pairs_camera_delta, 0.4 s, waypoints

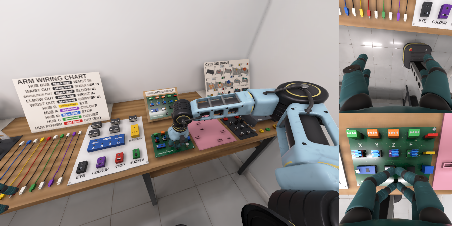R 32 143 551, -6 66 75, 96 -17 22, 0, tips 19 -6 131, 19 6 131, -19 7 131, -19 -5 129. L -435 210 238, 0 78 63, 94 -22 27, 112, tips 19 66 131, 19 -66 131, -19 -66 131, -19 66 131. Base. Camera 1304, 0 -78 -63

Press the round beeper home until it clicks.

R: position x=+0 y=-4 z=-3 rotation rx=+0.3 ry=+0.3 rz=+0.0 thumb thumb_x=+0 thumb_y=+3 thumb_z=-2 index index_x=+0 index_y=-6 index_z=-3 middle middle_x=+0 middle_y=-6 middle_z=-2 ring ring_x=+0 ring_y=+2 ring_z=+0 | L: position x=+1 y=-2 z=+2 rotation rx=-0.2 ry=-0.1 rz=+0.1 | base forward=+0 left=+0 turn_left=+0.0
